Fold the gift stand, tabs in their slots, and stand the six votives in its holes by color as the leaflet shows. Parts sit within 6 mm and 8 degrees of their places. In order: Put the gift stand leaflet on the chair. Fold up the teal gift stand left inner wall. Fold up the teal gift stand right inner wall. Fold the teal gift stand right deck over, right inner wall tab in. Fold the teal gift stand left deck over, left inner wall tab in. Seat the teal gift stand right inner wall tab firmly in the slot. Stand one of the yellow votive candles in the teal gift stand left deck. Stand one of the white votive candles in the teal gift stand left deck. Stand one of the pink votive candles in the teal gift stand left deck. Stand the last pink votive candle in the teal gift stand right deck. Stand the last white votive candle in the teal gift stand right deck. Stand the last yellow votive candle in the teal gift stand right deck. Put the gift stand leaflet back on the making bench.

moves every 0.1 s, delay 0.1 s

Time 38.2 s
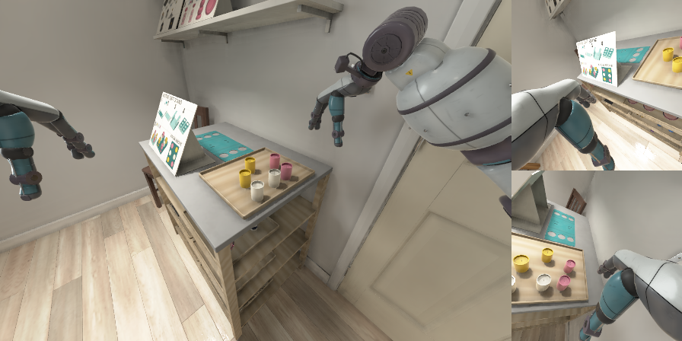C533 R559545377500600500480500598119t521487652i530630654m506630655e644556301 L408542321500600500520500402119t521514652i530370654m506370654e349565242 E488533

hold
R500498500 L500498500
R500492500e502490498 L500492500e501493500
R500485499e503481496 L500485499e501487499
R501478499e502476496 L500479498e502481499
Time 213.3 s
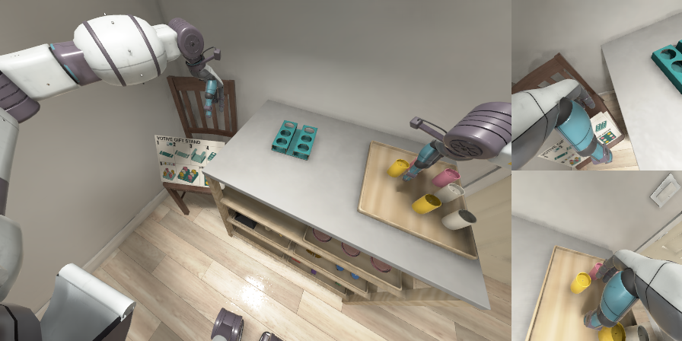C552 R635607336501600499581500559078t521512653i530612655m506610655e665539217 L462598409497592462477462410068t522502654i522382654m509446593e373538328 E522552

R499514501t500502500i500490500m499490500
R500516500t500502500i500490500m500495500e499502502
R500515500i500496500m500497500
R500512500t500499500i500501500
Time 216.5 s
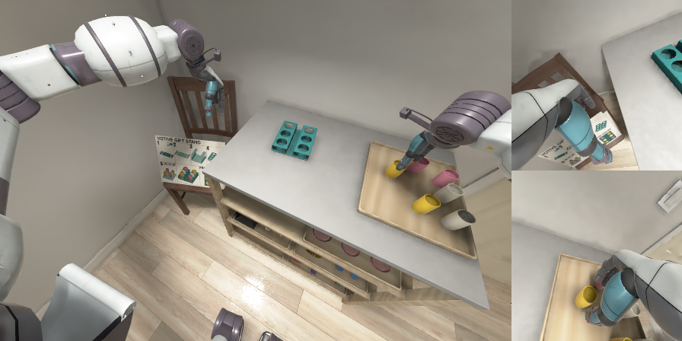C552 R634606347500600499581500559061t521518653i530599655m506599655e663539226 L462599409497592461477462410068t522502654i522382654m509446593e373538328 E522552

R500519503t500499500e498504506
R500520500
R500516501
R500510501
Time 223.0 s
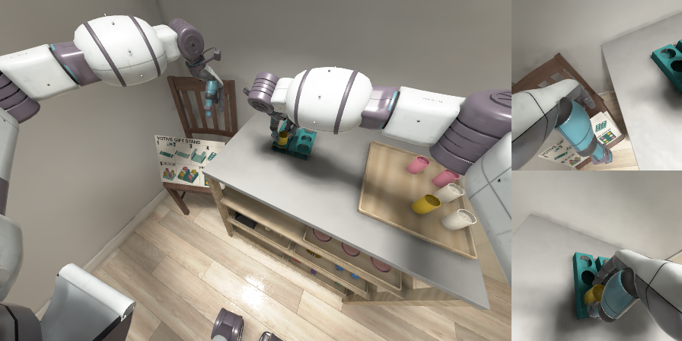C552 R532615388500600500583500556036t521529653i530585654m506586654e600543303 L462599409497592462477462410068t522502654i522382654m509446593e373538328 E522552

R500501498
hold
R500500500
hold
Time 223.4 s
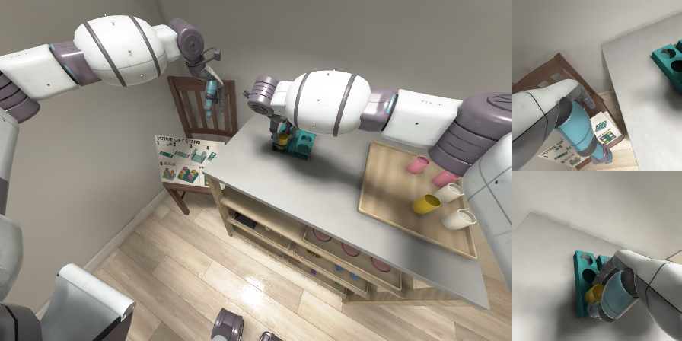C552 R532616387500600500583500556036t521529653i530585654m506586654e600543303 L462599409497592462477462410068t522502654i522382654m509446593e373538328 E522552

hold
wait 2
R501499499
hold
hold
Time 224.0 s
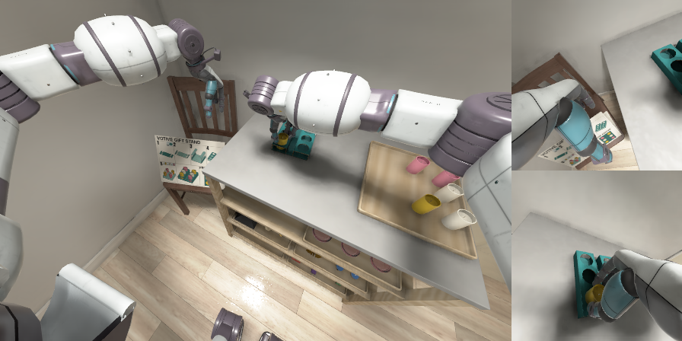C552 R532616387500600500583500557036t521529653i530585654m506586654e600543303 L462599409497592461477462410068t522502654i522382654m509446593e373538328 E522552

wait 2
R500500500t501506499i500496499m500497499
Rt500499500i500499500m500499500
Ri500501500m500501500
hold
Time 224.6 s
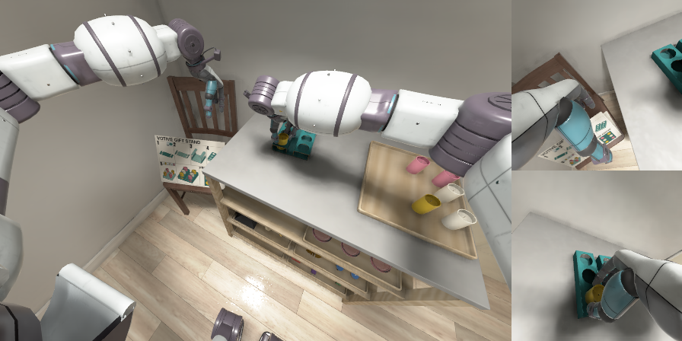C552 R532616387500600500583500556038t522528653i530585654m506587655e600543303 L462599409497592461477462410068t522502654i522382654m509446593e373538328 E522552

Rt500500499i500501500m500502500
Rt500499500i500501500
Rt500495500i500506500m500505500
Rt500493501i500508500m500507500
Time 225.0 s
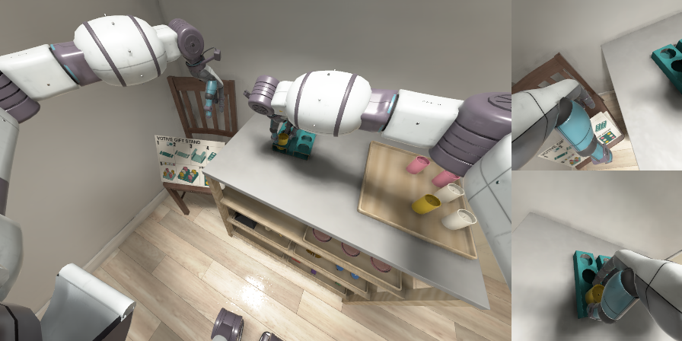C552 R532616387500600500583500556041t521526653i530587654m506589655e600543303 L462599409497592462477462410068t522502654i522382654m509446593e373538328 E522552

Rt500495500
Rt500498500
hold
hold
R500494501t500498500i500503500m500502500
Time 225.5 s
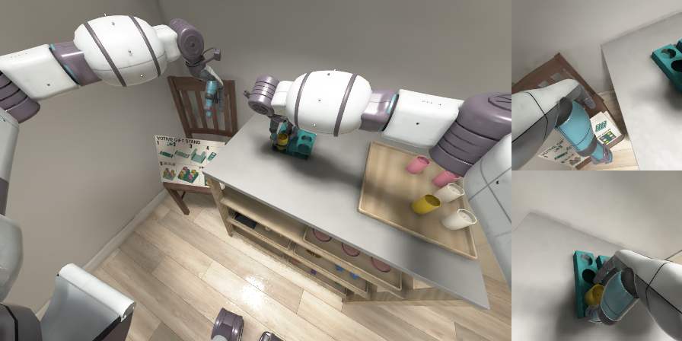C552 R532616387500600500583500556054t521521653i530595654m506595655e600543303 L462599409497592462477462410068t522502654i522382654m509446593e373538328 E522552

R499482501
R505471496t500497500m500502500
R517465488t500494500i500505500m500505500
R530469480
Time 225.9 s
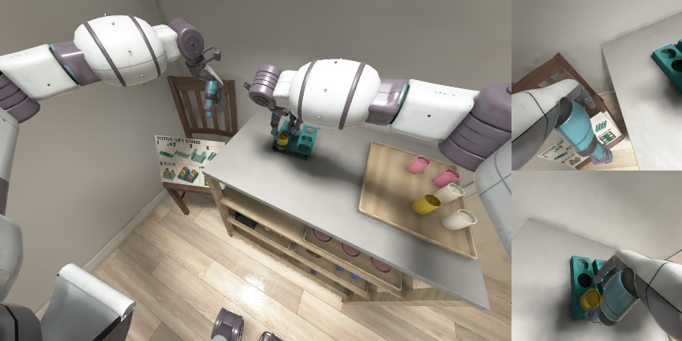C552 R535605385501600500583499557061t521517653i530598654m506599655e605537301 L463599409497592461477462410068t522502654i522382654m509446593e373538328 E522552

R540482475499502500500
R544493472499503500500
R545497470499503500500
R545497469499502500500
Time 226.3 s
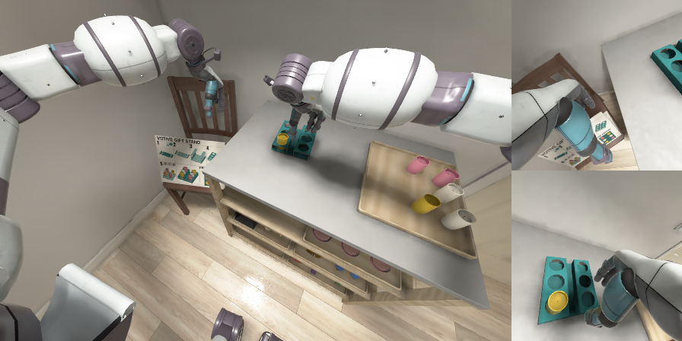C552 R550600375500600500584499554067t521514653i530601654m506602655e617534294 L462599409497592462477462410068t522502654i522382654m509446593e373538328 E522552

R545499468499502500500
R545501468499503500500
R545502469499503500500
R546501470499503500500
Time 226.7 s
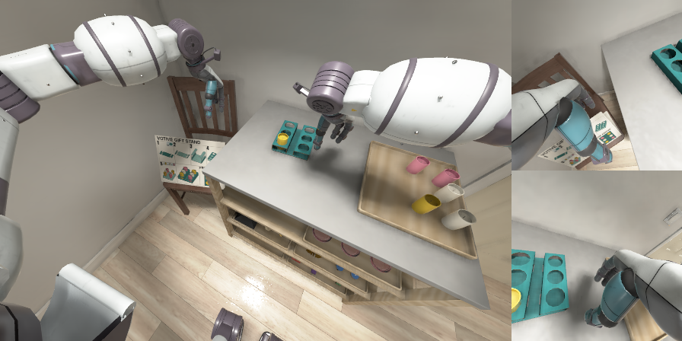C552 R572599360500600500586500551067t521514653i530601654m506602655e638533274 L462599409497592462477462410068t522502654i522382654m509446593e373538328 E522552

R546499470
R545498469499502500500
R542499468499503500500
R542501468499503500500
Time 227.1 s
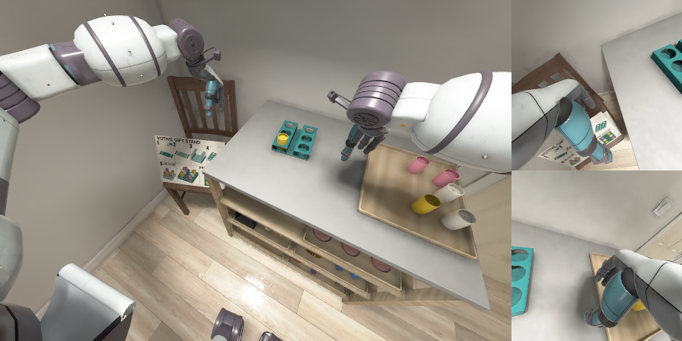C552 R592599346500600500588500548067t521514653i530601654m506602655e652532255 L462599409497592462477462410068t522502654i522382654m509446593e373538328 E522552

R544501471500503500500
R545501472500503500500
R544501470
R543502470499502500500
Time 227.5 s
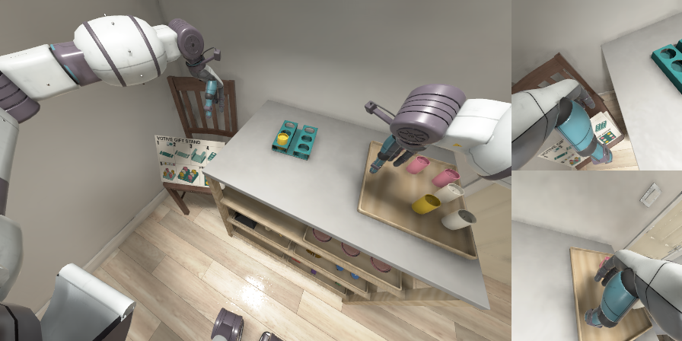C552 R611599333500600500589500545067t521514653i530601654m506602655e661533233 L462599409497592461477462410068t522502654i522382654m509446593e373538328 E522552

R543502470499503500500
R542500471500503499500e511497452
R543498471500503499500
R543497471500503500500
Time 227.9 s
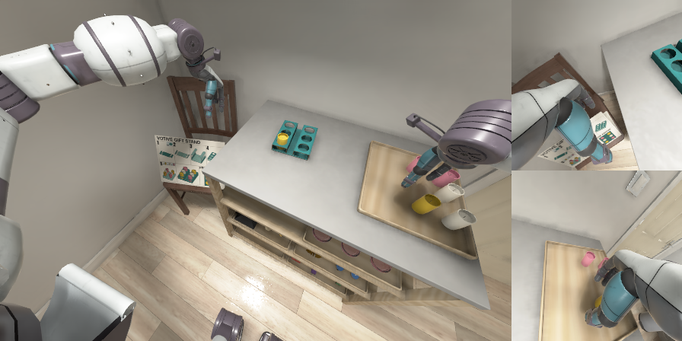C552 R627599322500600500591500541067t521514653i530601654m506602655e665533217 L462599408497592461477462410068t522502654i522382654m509446593e373538328 E522552

R543498471500502500500
R544500469500502500500
R543501468500503500500
R538500471
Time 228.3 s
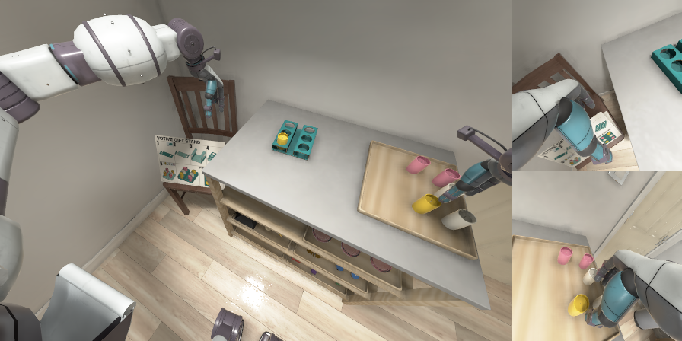C552 R649599307500600500593500537067t521514653i530601654m506602655e667533190 L462598409497592462477462410068t522502654i522382654m509446593e373538328 E522552

R529499477500502500500e497497468
R519499485
R508499494
hold
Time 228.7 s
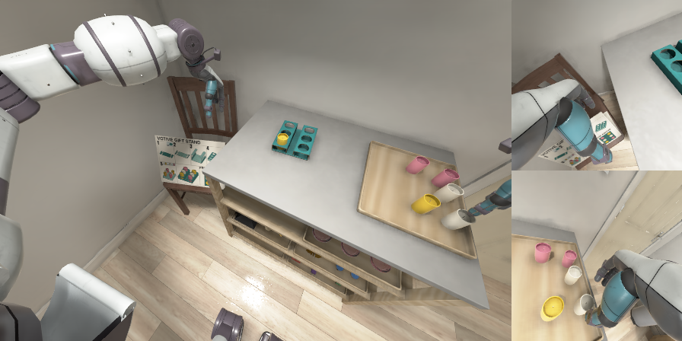C552 R657599300500600500593500536067t521514653i530601654m506602655e666533181 L462599409497592462477462410068t522502654i522382654m509446593e373538328 E522552

hold
hold
R498516499t500503500i499499500m500499500
R497531498t500507500i499497500m500498500
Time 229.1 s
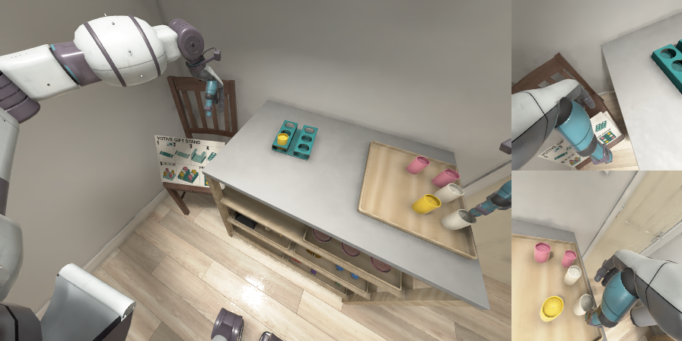C552 R657601300500600500593500536066t521515653i530601654m506602655e666534180 L463599409497592462477462410068t522502654i522382654m509446593e373538328 E522552

R498534499t500502500i500499500
R500527501i500499500
R500520501m500499500
R500513501
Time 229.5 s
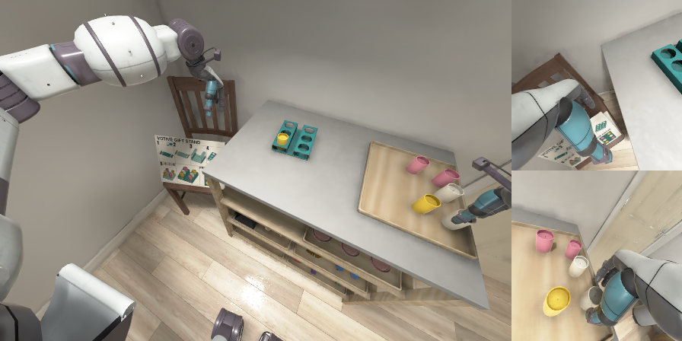C552 R657613300500600500593500536062t521517653i530600654m506600655e666536182 L462599409497592462477462410068t522502654i522382654m509446593e373538328 E522552

R500507500
hold
hold
Rt500502500i500498500m500498500
Rt500505500i500495500m500494500
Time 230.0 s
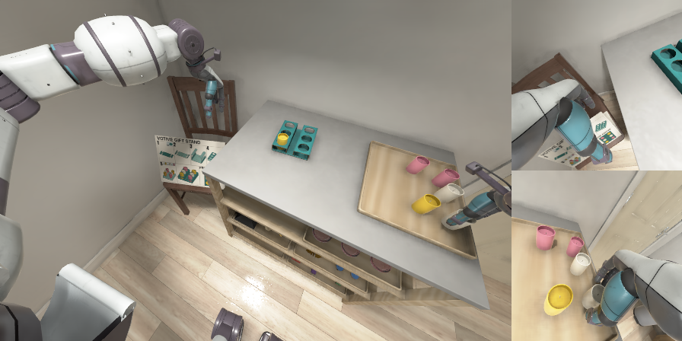C552 R657615300500600500593500536062t521517653i530599654m506599655e666537182 L462599409497592462477462410068t522502654i522382654m509446593e373538328 E522552

Rt500508500i500492500m500491500
Rt500510500i500490500m500490500
Rt500510500i500489500m500494500
Rt500508500i500495500m500494500
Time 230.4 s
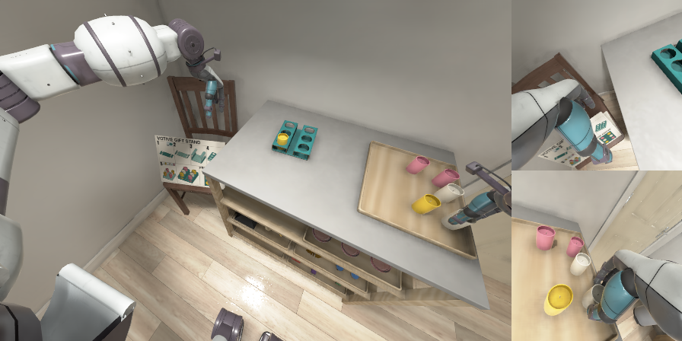C552 R657615300500600500593500536042t521526653i530589654m506589655e666537182 L462599409497592462477462410068t522502654i522382654m509446593e373538328 E522552

Rt500497500i500496500m500495500
Rt501502499m500498499
Rt501508499i500495499m500498499
Rt501511498
Rt500511498i500494498m500497499
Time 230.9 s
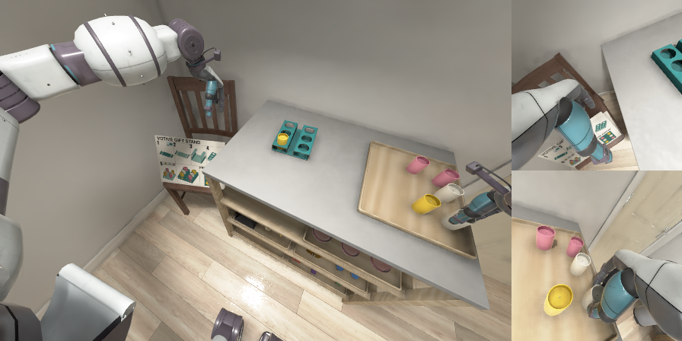C552 R657615300500600500593500536037t522528653i530585655m506586655e666537182 L462599409497592462477462410068t522502654i522382654m509446593e373538328 E522552

Ri500493499m500496499
hold
hold
R500489500
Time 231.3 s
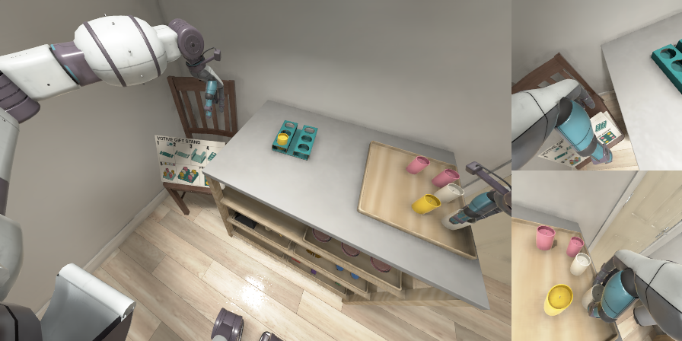C552 R657615300500600500593500536036t521529653i530585655m506586655e666537182 L462599409497592462477462410068t522502654i522382654m509446593e373538328 E522552

R499476501
R497462501t501511498i500492498
R493457503t501512498m500495499
R481467515t501513498i500491498e502490521
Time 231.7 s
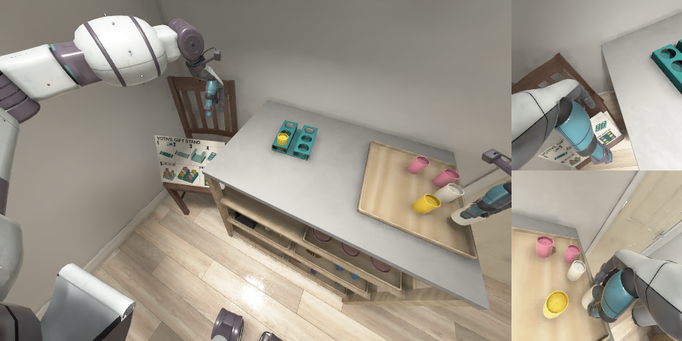C552 R656603300500600500593500536036t521529653i530585655m506586655e666535181 L462599409497592461477462410068t522502654i522382654m509446593e373538328 E522552

R469484527t501514497e503492541
R462495535m501495498e502494553
R459499536
R459497536
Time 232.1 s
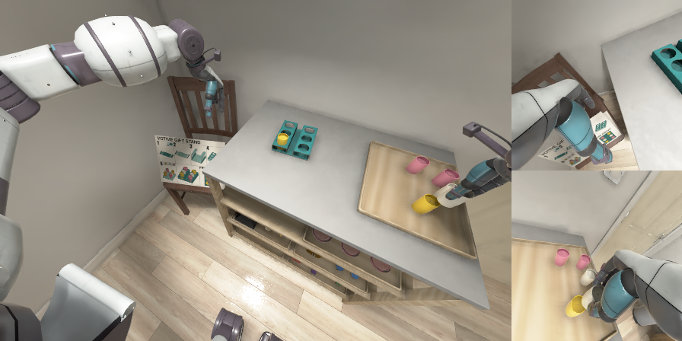C552 R642597312500600500593500536036t521529653i530585655m506585655e667532195 L462599409497592461477462410068t522502654i522382654m509446593e373538328 E522552

R460497535
R460498534500499500500
R460499534e489499553
R460500536e486497554
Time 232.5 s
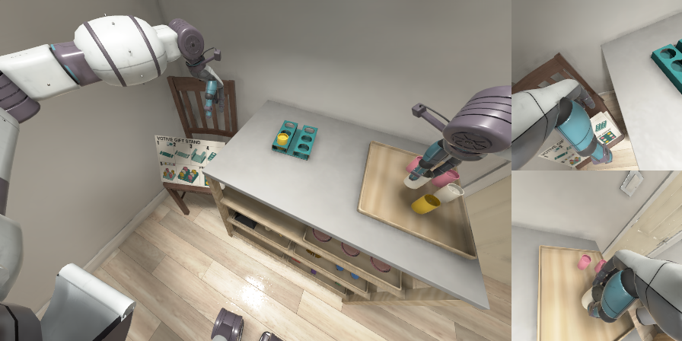C552 R625596327500600500593500536036t521529653i530585655m506585655e665532219 L462599409497592462477462410068t522502654i522382654m509446593e373538328 E522552

R460500538e482498556
R459500535e481500552
R460499532e478500550
R461500531
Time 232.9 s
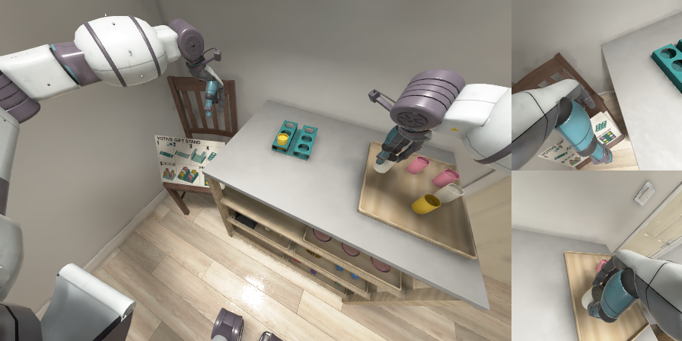C552 R605596344500600499593500536036t521529653i530585655m506585655e655531248 L462599409497592461477462410068t522502654i522382654m509446593e373538328 E522552

R462501532500499500500
R460500534
R458499535
R458499536e466490544
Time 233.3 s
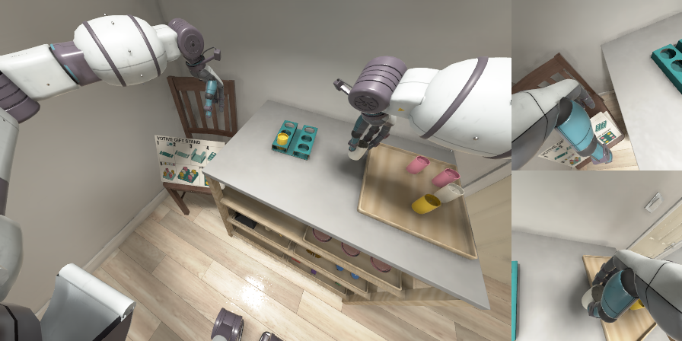C552 R590596357500600499593500537036t521529653i530585655m506585655e647532263 L462599409497592462477462410068t522502654i522382654m509446593e373538328 E522552

R459500536e464483542
R460499535e463488539
R460500533501499500500
R459499532
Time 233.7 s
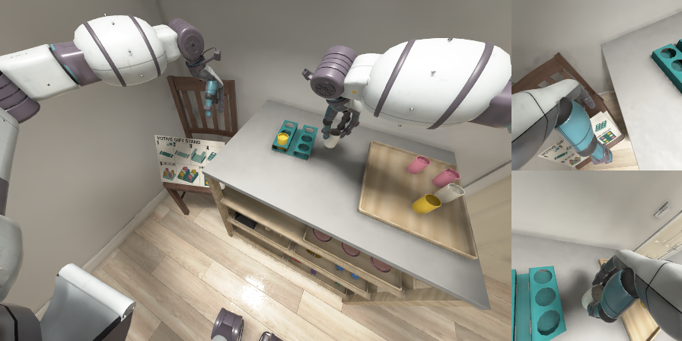C552 R573596372500600499593500537036t521529653i530585655m506585655e631528282 L462599409497592461477462410068t522502654i522382654m509446593e373538328 E522552

R458501530
R458501532
R458501534
R457503534
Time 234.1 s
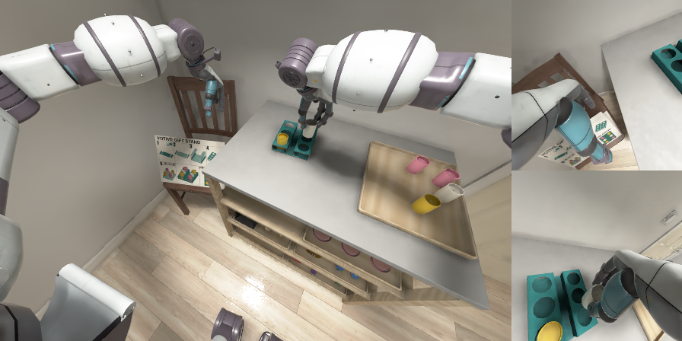C552 R552597389500600499593500538036t521529653i530585655m506585655e608529299 L462599409497592462477462410068t522502654i522382654m509446593e373538328 E522552

R458505532
R466507526
R477508519
R490506509
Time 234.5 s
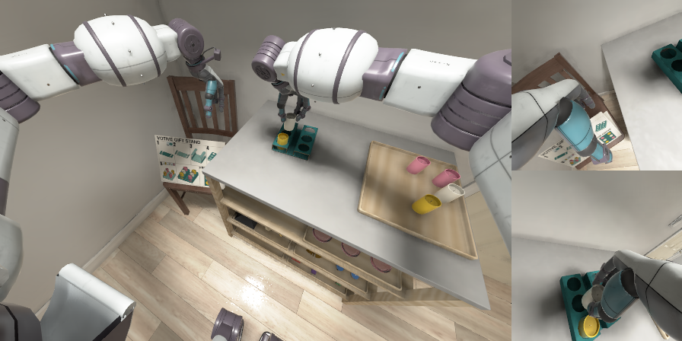C552 R537600400500600499593500538036t521529653i530585655m506585655e591531308 L463599409497592461477462410068t522502654i522382654m509446593e373538328 E522552

R498502502
hold
hold
R502504500
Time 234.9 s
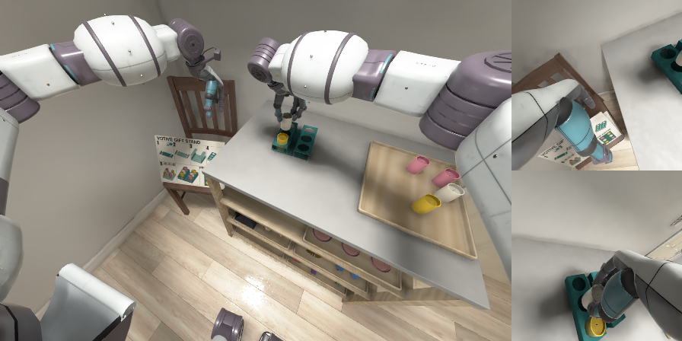C552 R536600401500600500593500538036t521529653i530585655m506585655e590532308 L462599409497592462477462410068t522502654i522382654m509446593e373538328 E522552

R504509500
R504511500
R502510500
R500506500
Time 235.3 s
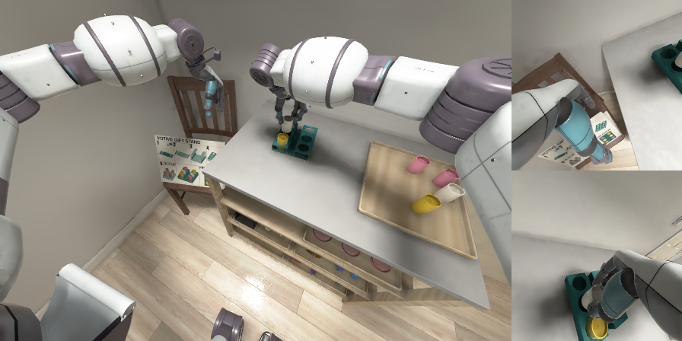C552 R538604401500600500593500538036t521529653i530585655m506585655e591534308 L462599409497592461477462410068t522502654i522382654m509446593e373538328 E522552

hold
hold
hold
R500505500
R500511500i499490498
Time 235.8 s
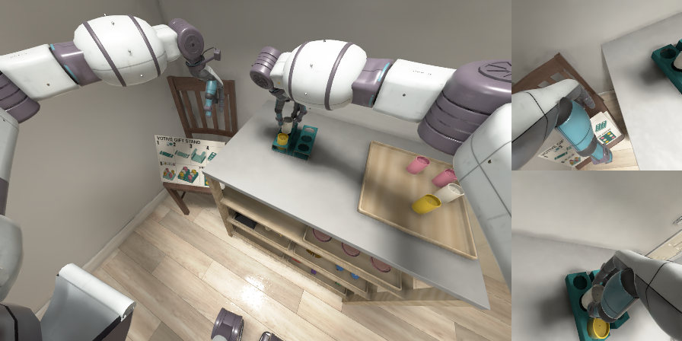C552 R538605401500600500593500538036t521529653i530585655m506585655e591535308 L462599409497592462477462410068t522502654i522382654m509446593e373538328 E522552

R500515501
R501516502
R501516501
R501514500
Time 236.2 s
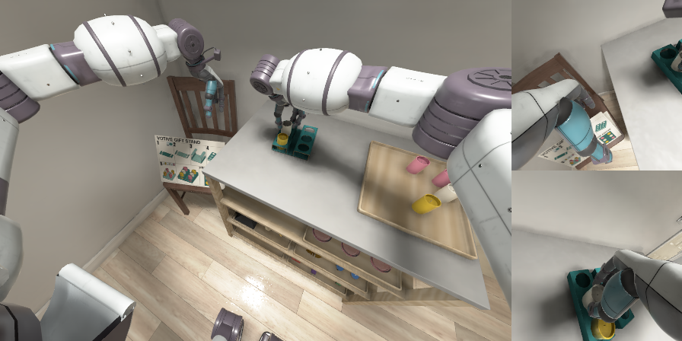C552 R538612401500600500593500538036t521529653i530585655m506585655e590538308 L462599409497592462477462410068t522502654i522382654m509446593e373538328 E522552

R500508500
R500504500
hold
hold
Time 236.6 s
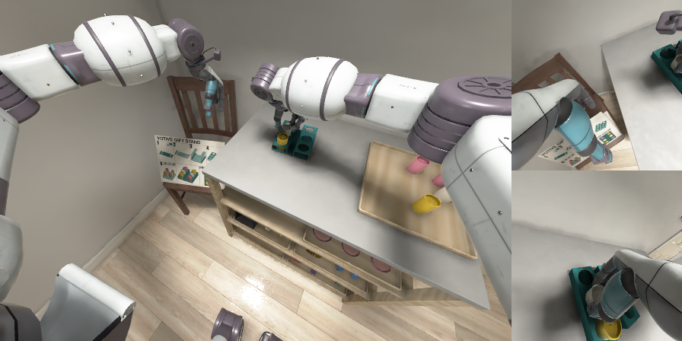C552 R538615401500600500593500538036t521529653i530585655m506585655e589539308 L462599409497592462477462410068t522502654i522382654m509446593e373538328 E522552

hold
R501500500t501507499i500495499m500498500
Rt501500500i500499500m500499500
R500500500t500499500i500501500m500501500
hold
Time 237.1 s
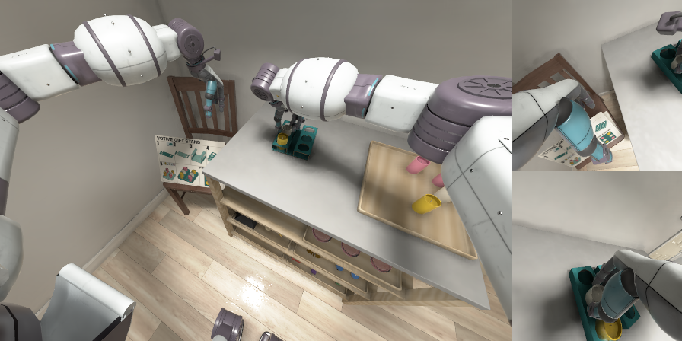C552 R538615401500600500593500538037t522528653i530585655m506586655e590540308 L462599409497592462477462410068t522502654i522382654m509446593e373538328 E522552

Rt499500500i500501500m500501500
Rt500499500i500501500m500502500
Rt500496500i500505500m500506500
Rt500492500i500509500m500508500
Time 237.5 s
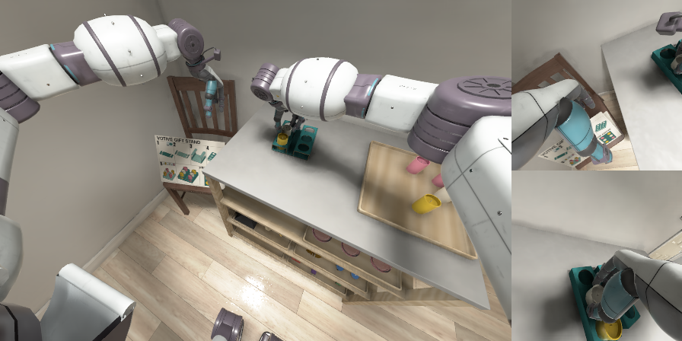C552 R538615401500600500593500538041t521526653i530587655m506588655e590540308 L462599409497592462477462410068t522502654i522382654m509446593e373538328 E522552

Rt500494500
Rt500498500
hold
hold
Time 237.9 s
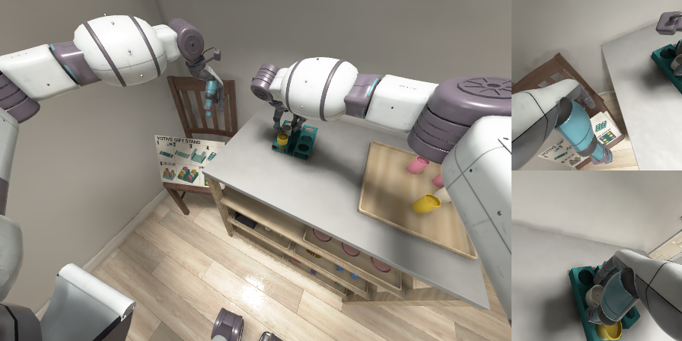C552 R538615401500600500593500538055t521520653i530595655m506595655e590540308 L462599409497592462477462410068t522502654i522382654m509446593e373538328 E522552

R500494500t500498500i500502499m500502499
R500483500t500498500
R507472497m500502500
R521466491t500496500i500504500m500505500
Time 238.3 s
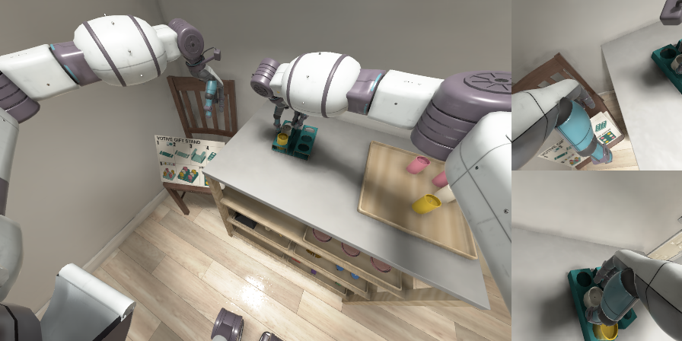C552 R539609401500600500593500538058t521519653i530597654m506597654e592536307 L462599409497592461477462410068t522502654i522382654m509446593e373538328 E522552

R535471486t500495500i500505500m500505500
R544482483m500504500
R548493481
R550497480
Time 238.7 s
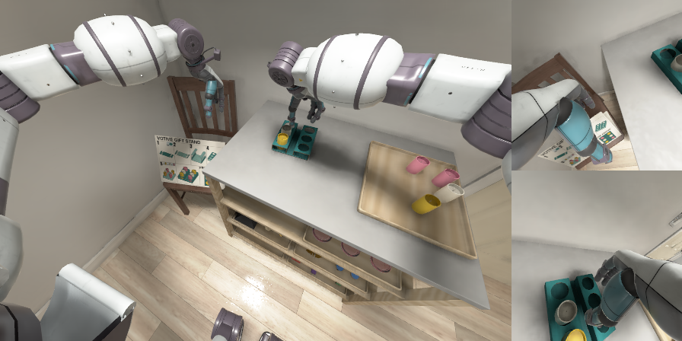C552 R556600394500600500593500538067t521514653i530602654m506602654e608530299 L462599409497592462477462410068t522502654i522382654m509446593e373538328 E522552

R550498479499501500500
R550498479
R550498479
R550498480
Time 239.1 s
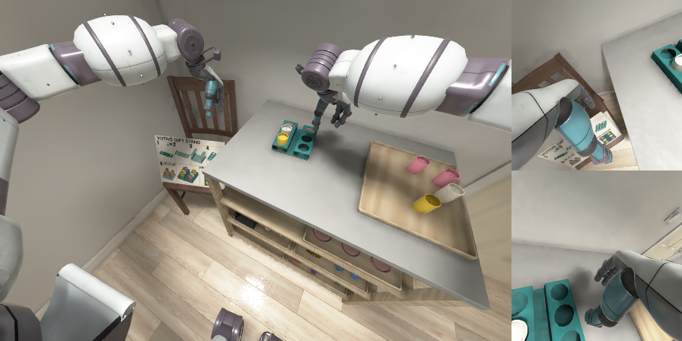C552 R576599386500600500593500537068t521514653i530602654m506602654e622528290 L462599409497592461477462410068t522502654i522382654m509446593e373538328 E522552

R550499480
R549501480
R549500481
R550498481
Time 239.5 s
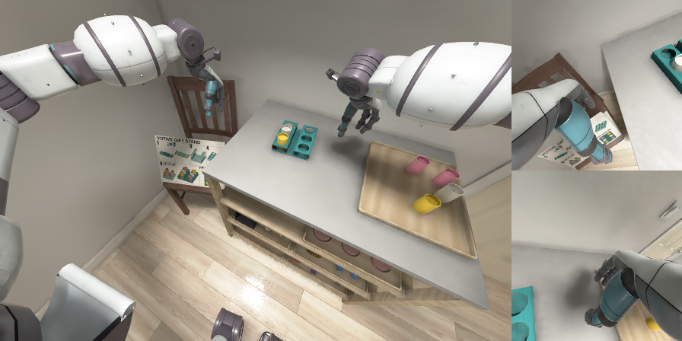C552 R597599377500600500593500537068t521514653i530602654m506602654e637527276 L462599409497592462477462410068t522502654i522382654m509446593e373538328 E522552

R550498481500501500500
R551500481
R550500481
R547499481
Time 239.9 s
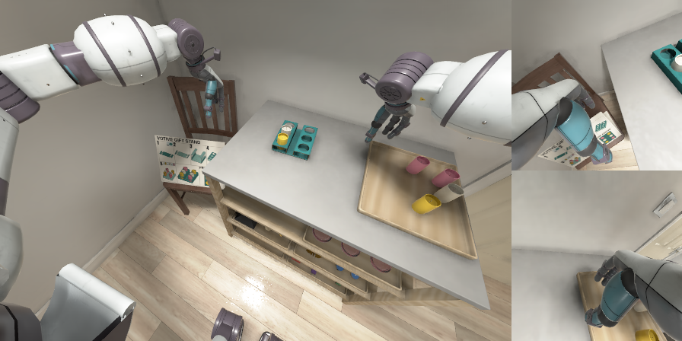C552 R619599369500600500593500537068t521514653i530602654m506602654e648527261 L462599409497592462477462410068t522502654i522382654m509446593e373538328 E522552

R546499481
R547500480
R548500480500501500500
R548499481
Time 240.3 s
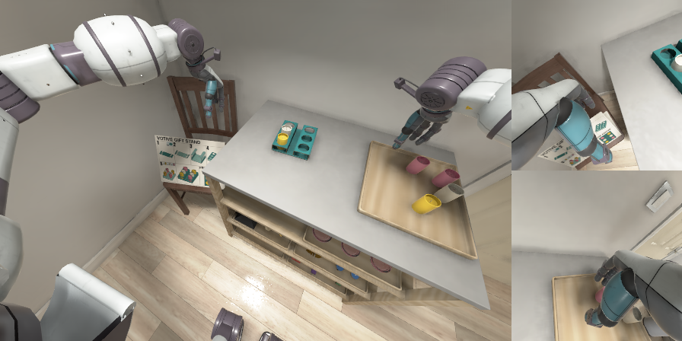C552 R642598359500600500593500536068t521514653i530602654m506602654e658528242 L462599409497592462477462410068t522502654i522382654m509446593e373538328 E522552

R543500484
R534501487
R521502492e504499488
R509501497e501496496
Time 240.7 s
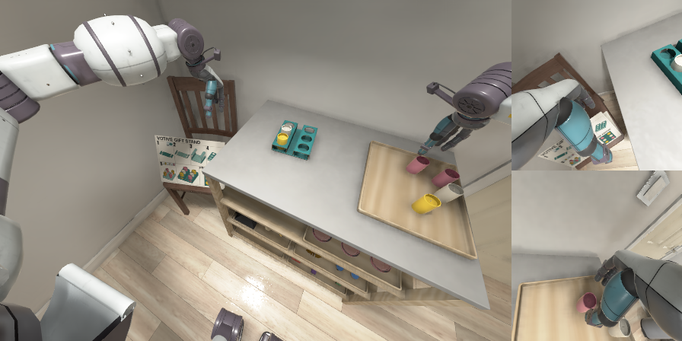C552 R656598354500600500593500536068t521514653i530602654m506602654e661529234 L462599409497592462477462410068t522502654i522382654m509446593e373538328 E522552

R501500500e500499500
hold
hold
R500516501t500502500i499500500
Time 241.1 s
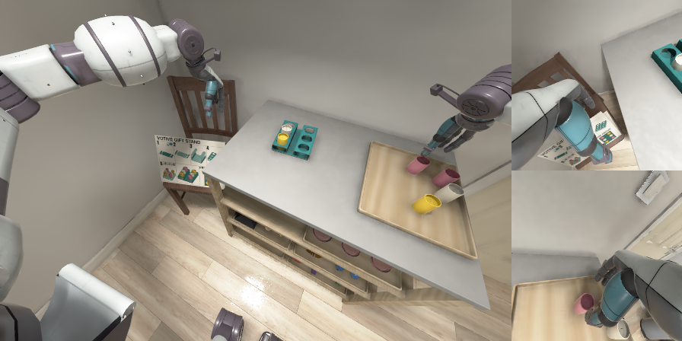C552 R658599353500600500593500536068t521514653i530602654m506602654e662528232 L462599408497592461477462410068t522502654i522382654m509446593e373538328 E522552

R499533502t501506500i499497500m500499500
R499537502t500502500i500498500
R500528503t500502500
R501520501t500499500i500499500m500498500
